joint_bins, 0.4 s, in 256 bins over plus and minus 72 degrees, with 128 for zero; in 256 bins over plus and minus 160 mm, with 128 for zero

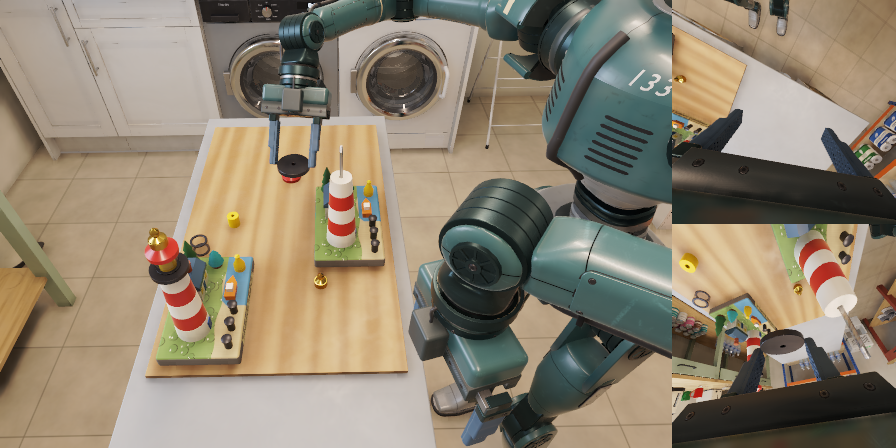R joints 66 66 -65 106 101 -62 -32, 487 -220 1090, 25 56 -79, -91 41 0, 57. L joints 124 53 -117 111 -71 84 -128, 420 240 1149, 0 0 -100, 0 100 0, 110. Torso joints 504. Base. Camera 582 422 1595, -18 -67 -72, -96 27 -1

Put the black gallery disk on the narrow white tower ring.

139 141 134 159 126 122 164 109 128 128 128 128 128 128 128 255 128 128 128 128
